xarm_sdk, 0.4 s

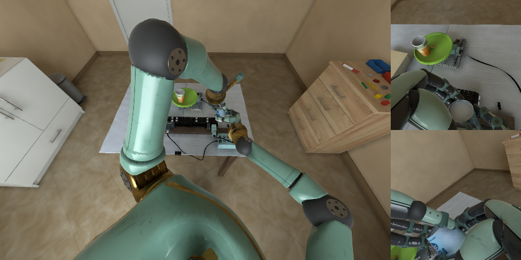R 429 236 946, -1 93 -37, 98 -7 -19, 40, tips 13 12 105, 18 64 106, 3 65 105. L 433 248 966, 36 -40 -84, -7 -91 40, 32, tips 13 -15 105, 18 -59 106, 3 -61 106. Camera 105 53 1381, 36 39 -85, 73 -69 0
right.set_servo_cartesian([428.8, 235.7, 946.0, -152.7, -65.7, 60.8])
right.set_gripper_position(417)
right.move_thumb(13.1, 12.4, 105.0)
right.move_index(17.7, 64.0, 105.8)
right.move_middle(3.4, 65.1, 105.5)
left.set_servo_cartesian([433.1, 247.5, 966.3, 154.7, -21.1, 5.2])
left.set_gripper_position(336)
left.move_thumb(12.7, -15.4, 105.0)
left.move_index(18.0, -58.9, 105.8)
left.move_middle(3.2, -60.8, 105.5)

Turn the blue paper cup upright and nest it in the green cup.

right.set_servo_cartesian([428.1, 235.7, 945.7, -153.4, -65.9, 61.7])
right.set_gripper_position(182)
right.move_thumb(14.1, 31.8, 100.4)
right.move_index(17.2, 50.2, 102.6)
right.move_middle(3.4, 57.1, 102.9)
left.set_servo_cartesian([439.3, 258.3, 991.5, 154.6, -21.2, 5.2])
left.set_gripper_position(501)
left.move_thumb(12.6, -6.1, 105.0)
left.move_index(18.1, -69.7, 105.8)
left.move_middle(3.2, -70.6, 105.5)
